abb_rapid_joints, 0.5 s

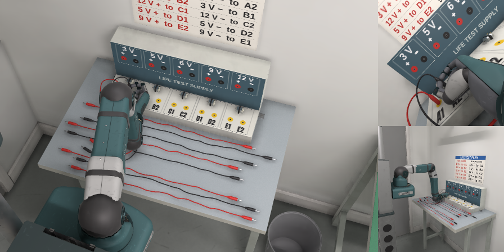R joints -18 79 94 -83 89, 669 239 82, 57 82 -1, 82 -57 0, 0, tips 19 36 106, 19 55 107, 7 46 62. Torso joints 706. Base. Camera -316 -374 1517, 52 20 -83, 36 -93 0
MoveAbsJ [-18.5,78.8,94.3,-82.6,89.4], vmax, fine, tool0;
g_MoveTo 0.0;
Set_thumb [18.6,35.5,106.4];
Set_index [19.5,55.3,107.5];
Set_middle [6.6,45.5,62.4];
Set_torso [706.0];
Set_base [0.0,0.0,0.0];

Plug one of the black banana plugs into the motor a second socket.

MoveAbsJ [-18.3,79.4,94.2,-81.8,88.4], vmax, fine, tool0;
g_MoveTo 0.6;
Set_thumb [18.9,41.4,104.0];
Set_index [20.7,47.4,101.6];
Set_middle [6.6,45.6,62.4];
